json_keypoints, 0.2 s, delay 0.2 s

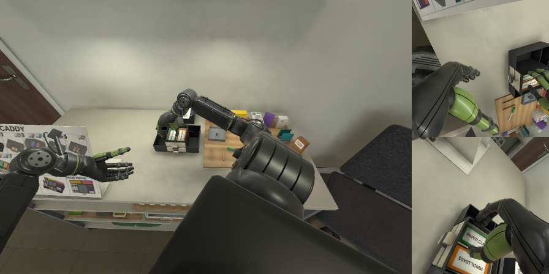R 475 -397 108, 1 -4 -100, 87 49 -1, 50, tips 15 14 124, 23 81 126, 6 79 125, -10 42 60, -21 40 56. L 464 -178 178, -46 -85 -24, -27 -12 95, 96, tips 15 12 123, 21 -106 124, 4 -106 125, -13 -107 122, -28 -104 102. Base. Head -58 47. Camera 66 -71 620, 36 -58 -73, -85 -53 0
{"right": {"points": [473.4, -391.7, 227.5, 444.6, -413.9, 107.8, 505.8, -379.3, 107.3], "thumb": [15.2, 14.5, 124.4], "index": [23.3, 80.8, 125.6], "middle": [6.4, 78.6, 125.2], "ring": [-9.9, 41.6, 59.7], "little": [-21.3, 39.5, 56.1]}, "left": {"points": [520.1, -75.3, 207.0, 448.5, -184.6, 233.3, 480.4, -170.5, 122.7], "thumb": [15.0, 12.0, 123.1], "index": [21.1, -105.7, 124.2], "middle": [4.0, -106.2, 125.3], "ring": [-12.6, -106.9, 121.5], "little": [-28.2, -104.4, 102.2]}, "base": [0.0, 0.0, 0.000], "head": [-1.012, 0.821]}

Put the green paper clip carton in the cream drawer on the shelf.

{"right": {"points": [473.7, -392.3, 245.5, 445.8, -414.0, 125.9, 505.2, -380.5, 125.4], "thumb": [15.2, 15.5, 124.4], "index": [23.3, 78.8, 125.6], "middle": [6.3, 78.9, 125.2], "ring": [-9.9, 40.9, 63.6], "little": [-21.3, 39.5, 58.1]}, "left": {"points": [519.9, -75.2, 207.4, 448.2, -184.5, 233.4, 480.4, -170.3, 122.8], "index": [21.1, -105.6, 124.2]}, "base": [0.1, 0.0, 0.000]}
